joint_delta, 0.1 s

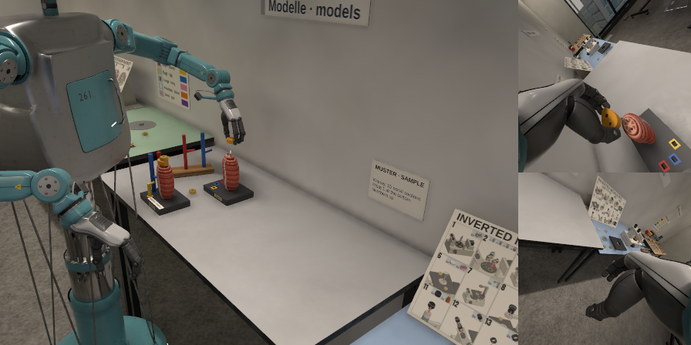R joints -17 58 -5 120 30 -53 36, 367 -370 176, 1 0 -100, 100 0 1, 65, tips 15 7 125, 21 87 126, 4 87 125. L joints 13 75 -31 109 -99 41 160, 400 351 224, 3 0 -100, -76 65 -2, 40, tips 15 -16 124, 22 -72 125, 4 -70 125. Torso joints 492. Base. Camera 851 -1048 750, -22 89 -41, 97 25 0

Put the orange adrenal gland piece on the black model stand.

R500500500500500500500499t500501500i500499500m500500500 L499501500500500499499485t500492499i499504499m500502499
